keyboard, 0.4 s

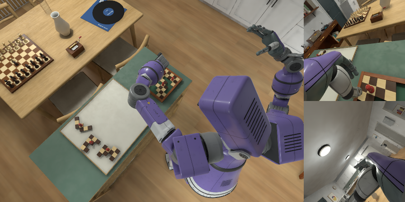R 457 588 499, -97 -16 -17, -13 -24 96, 96, tips 15 -12 123, 21 106 124, 4 106 125, -13 107 122. L -24 1036 549, 5 100 -1, 100 -5 6, 30, tips 15 -24 125, 24 -69 125, 7 -69 125, -10 -39 65. Base. Camera 1134, 2 94 35, 100 -2 0

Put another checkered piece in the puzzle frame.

L> a49 r7 s73 e14 x1 ring 0 -1 1
